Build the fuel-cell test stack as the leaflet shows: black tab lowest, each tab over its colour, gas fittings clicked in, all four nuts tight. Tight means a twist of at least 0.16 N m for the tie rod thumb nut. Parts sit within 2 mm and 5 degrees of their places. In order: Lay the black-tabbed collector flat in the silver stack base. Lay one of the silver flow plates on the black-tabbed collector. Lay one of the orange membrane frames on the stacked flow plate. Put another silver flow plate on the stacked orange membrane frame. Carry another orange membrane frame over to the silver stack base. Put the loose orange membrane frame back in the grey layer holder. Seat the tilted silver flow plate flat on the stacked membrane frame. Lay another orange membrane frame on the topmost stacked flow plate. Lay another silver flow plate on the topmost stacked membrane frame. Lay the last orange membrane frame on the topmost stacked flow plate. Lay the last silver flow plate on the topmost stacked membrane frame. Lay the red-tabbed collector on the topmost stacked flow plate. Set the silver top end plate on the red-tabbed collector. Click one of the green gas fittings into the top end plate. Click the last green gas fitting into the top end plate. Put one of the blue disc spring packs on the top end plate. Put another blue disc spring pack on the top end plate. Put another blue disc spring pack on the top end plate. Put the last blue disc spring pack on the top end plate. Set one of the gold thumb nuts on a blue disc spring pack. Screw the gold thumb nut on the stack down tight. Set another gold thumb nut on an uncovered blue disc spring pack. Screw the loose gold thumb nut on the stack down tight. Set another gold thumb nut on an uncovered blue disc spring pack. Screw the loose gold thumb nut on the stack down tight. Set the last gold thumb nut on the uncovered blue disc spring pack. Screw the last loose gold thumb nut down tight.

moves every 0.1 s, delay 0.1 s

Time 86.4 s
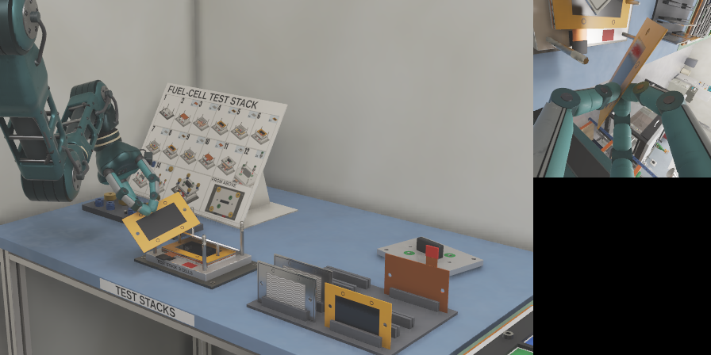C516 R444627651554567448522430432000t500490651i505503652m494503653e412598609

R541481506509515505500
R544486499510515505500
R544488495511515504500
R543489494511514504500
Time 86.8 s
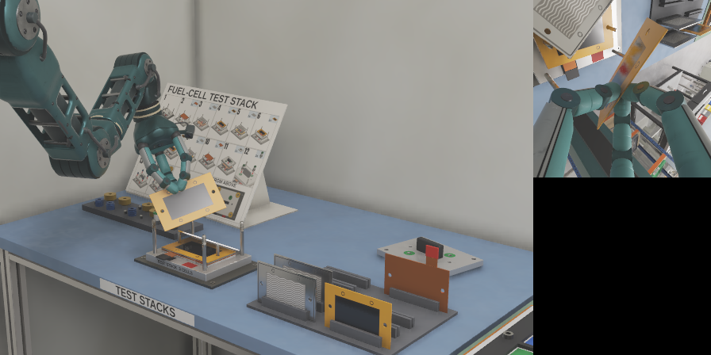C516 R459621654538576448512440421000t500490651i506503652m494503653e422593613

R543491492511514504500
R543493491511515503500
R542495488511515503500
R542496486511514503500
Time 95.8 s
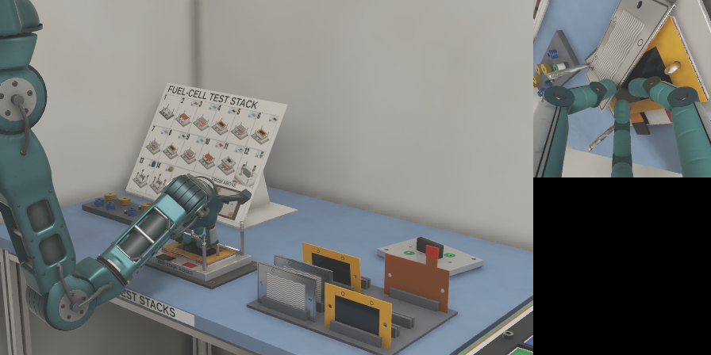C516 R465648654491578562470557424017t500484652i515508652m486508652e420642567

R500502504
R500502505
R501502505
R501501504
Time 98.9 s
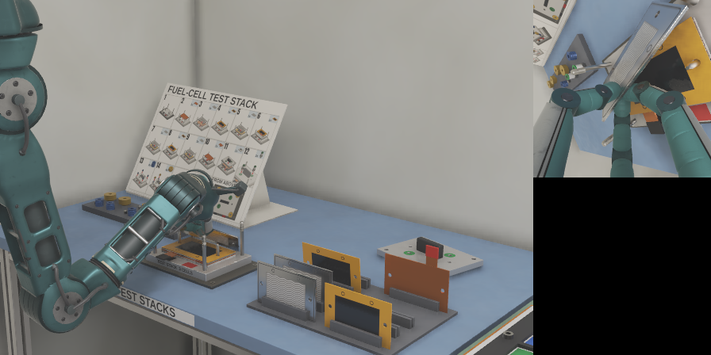C516 R464640656496570571469567432000t500489652i505503651m495503651e416643564

R499486496510503498500m528484474
R499486496510502498500
R499485496510502498500
R499485496509503498500m528484475
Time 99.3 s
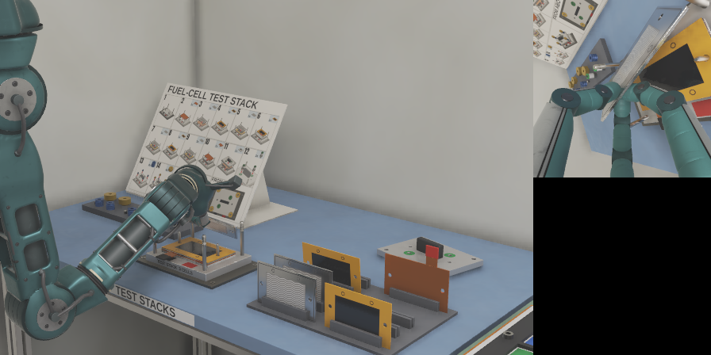C516 R464634654500559581469577444000t500489652i506503651m495503651e411643560

R499485496509503498500
R498486496510502498500
R499486496510502498500
R499487497509502498500
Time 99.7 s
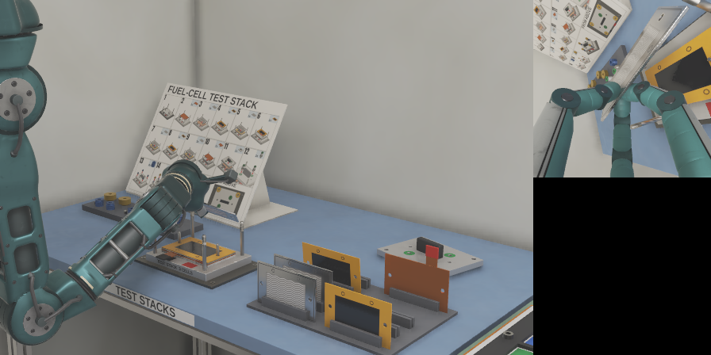C516 R463627652505546588469585457000t500489652i506503651m495503651e407644557

R499490498506502498500
hold
R500499500501500500500
hold
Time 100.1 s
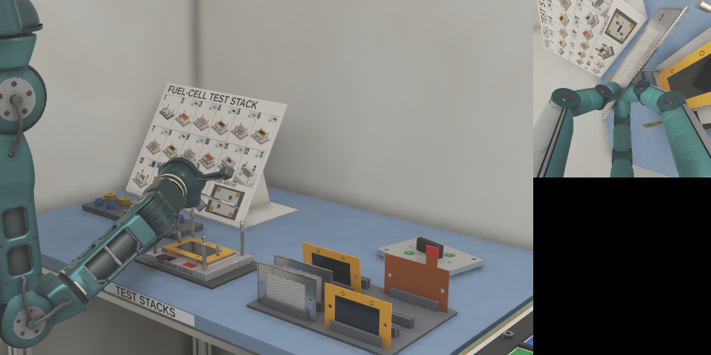C516 R463623652508540591470588464000t500489652i506503651m495503651e406644556

hold
R497500500502505497500
R494501501504511494500
R491501501504513492500
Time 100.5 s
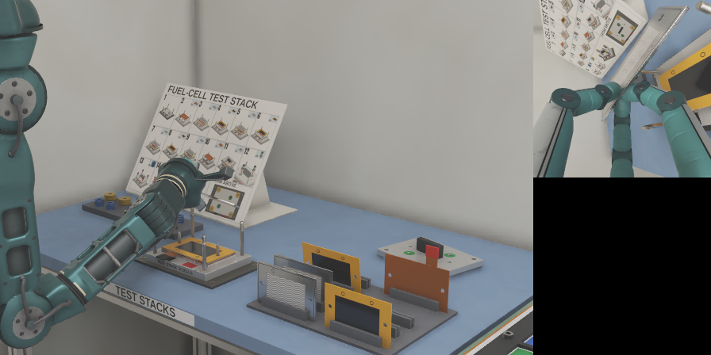C516 R463623652514537592470590468000t500489652i506503651m495503651e402643553

R490501501503514491500
R491502501502515491500
R491502502502514491500
R491502502501514490500
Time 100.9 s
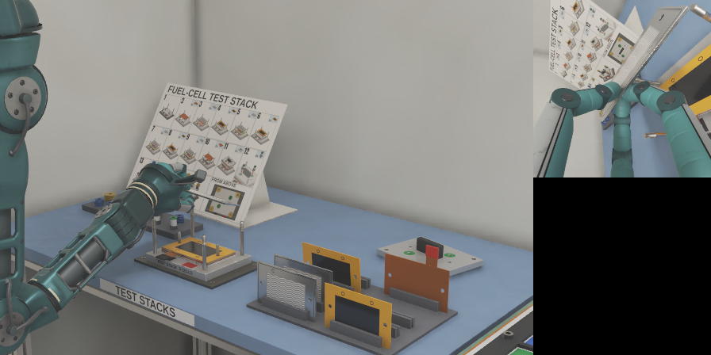C516 R459624652538530588477595478000t500489652i506503651m495503651e399642544

R491502502500514490500
R491501502499514491500
R493502502498512493500
R496509501499507496500
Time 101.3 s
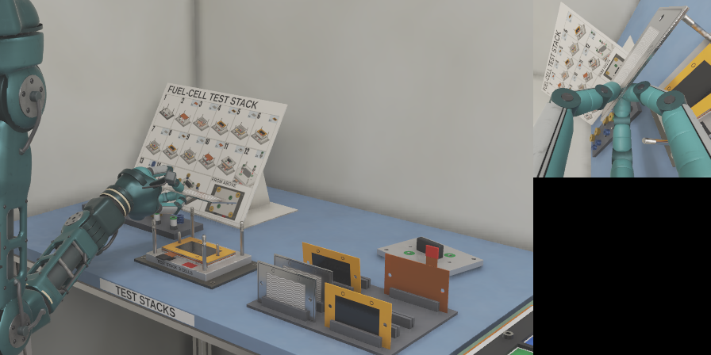C516 R456625653557524579486597481000t500489652i506503651m495503651e402642542

R499517500500502498500
R500522500
R500523500
R500523500
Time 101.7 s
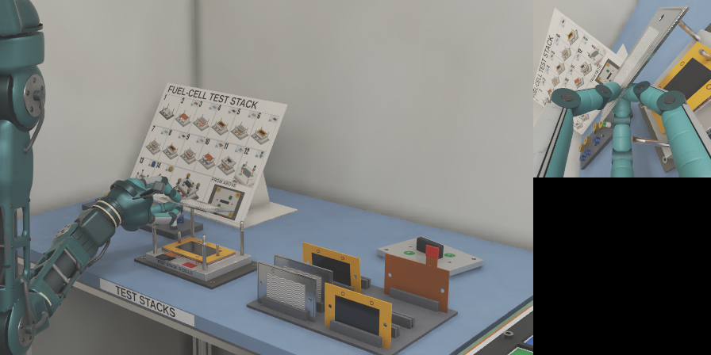C516 R455631653563522575488598481000t500489652i506503651m495503651e403642542

R500523500
R500522500
R500519500
R500511500
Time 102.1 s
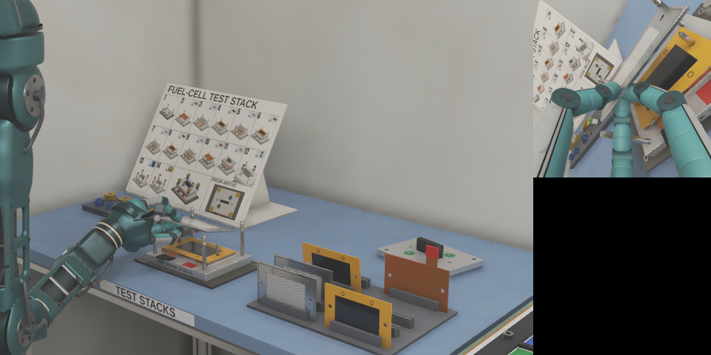C516 R455642653563522575488598481000t500489652i506503651m495503651e403642542

hold
hold
R500500500
R501501500
R501505500501501498500
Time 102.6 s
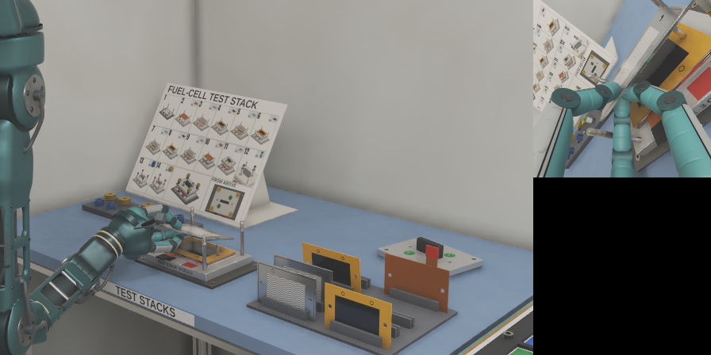C516 R455644653563522575488597481000t500489652i506503651m495503651e403642542

R501509500503501496500
R500510501502500498500
R500509500
R500507500499500501500
